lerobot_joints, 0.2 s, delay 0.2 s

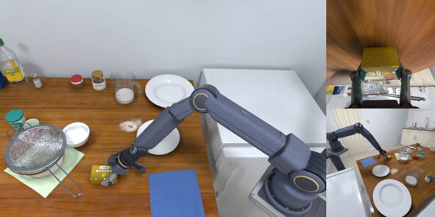R joints -6 73 27 83 -140 7 101, 638 284 23, 41 42 -81, -71 71 0, 62. Camera 219 478 884, 43 -53 -73, -73 -68 6
{"j1.pos": -6.0, "j2.pos": 73.3, "j3.pos": 26.5, "j4.pos": 83.2, "j5.pos": -140.0, "j6.pos": 6.5, "j7.pos": 101.2, "grip.pos": 64}

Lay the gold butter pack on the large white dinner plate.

{"j1.pos": -6.0, "j2.pos": 72.0, "j3.pos": 26.3, "j4.pos": 84.2, "j5.pos": -139.4, "j6.pos": 6.2, "j7.pos": 101.2, "grip.pos": 54}
